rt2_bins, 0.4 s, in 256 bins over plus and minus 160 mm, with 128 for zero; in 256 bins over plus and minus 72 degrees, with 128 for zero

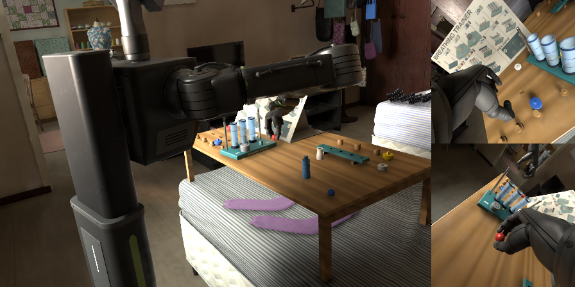R 492 -62 318, 0 0 -100, 28 96 0, 17, tips 13 24 104, 20 53 105, 5 54 105, -8 34 54, -18 33 49. L 541 276 351, 0 0 -100, -94 34 0, 24, tips 13 -14 90, 13 -64 91, 5 -37 62, -8 -34 56, -18 -33 50. Base. Camera -429 -802 698, 63 71 -31, 72 -68 -10

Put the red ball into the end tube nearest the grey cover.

0 130 198 153 128 128 126 207 128 128 128 128 128 128 128 128 128 128 128 128 128 128 128 128 128 128 128 128 128 180 128 128 128 128 128 128 128 128 128 128 128 128 128 128 128 128 128 128
